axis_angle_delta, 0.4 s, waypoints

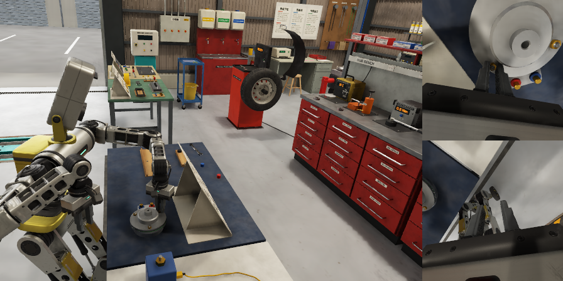R 263 -332 231, 0 0 -100, -35 -94 0, 29. L 438 -18 69, 0 0 -100, -95 30 0, 12. Base. Camera 657 -1073 886, -2 91 -41, 100 5 6

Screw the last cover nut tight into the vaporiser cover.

left position: 0.0 0.0 0.0; rotation: 0.00 0.00 -1.00 21.6; gripper: 0.0
base: 0.0 0.0 0.0
